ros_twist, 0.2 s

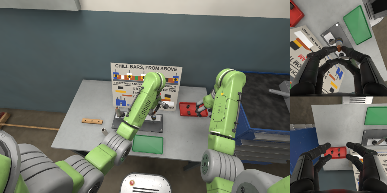R 463 -281 1041, 0 0 -100, -1 100 0, 39, tips 18 -27 146, 18 28 146, -18 28 147, -18 -27 146. L 488 -2 981, 0 0 -100, -82 57 0, 8, tips 19 13 146, 18 -11 145, -18 -5 143, -18 6 143. Base. Head 5 55. Camera 105 5 1666, 57 5 -82, 9 -100 0

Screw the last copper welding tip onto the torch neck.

right_twist: {linear: {x: 0.000, y: 0.000, z: 0.000}, angular: {x: 0.00, y: 0.00, z: 0.00}}
right_gripper: {position: 0.039}
right_thumb: {thumb_x: 0.000, thumb_y: 0.000, thumb_z: 0.000}
right_index: {index_x: 0.000, index_y: 0.000, index_z: 0.000}
right_middle: {middle_x: 0.000, middle_y: 0.000, middle_z: 0.000}
right_ring: {ring_x: 0.000, ring_y: 0.000, ring_z: 0.000}
left_twist: {linear: {x: 0.014, y: -0.013, z: -0.002}, angular: {x: 0.00, y: 0.01, z: -0.74}}
left_gripper: {position: 0.000}
left_thumb: {thumb_x: 0.000, thumb_y: 0.000, thumb_z: 0.000}
left_index: {index_x: 0.000, index_y: 0.000, index_z: 0.000}
left_middle: {middle_x: 0.000, middle_y: 0.000, middle_z: 0.000}
left_ring: {ring_x: 0.000, ring_y: 0.000, ring_z: 0.000}
cmd_vel: {linear: {x: 0.000, y: 0.000}, angular: {z: 0.00}}
head: {pan: 0.00, tilt: 0.00}
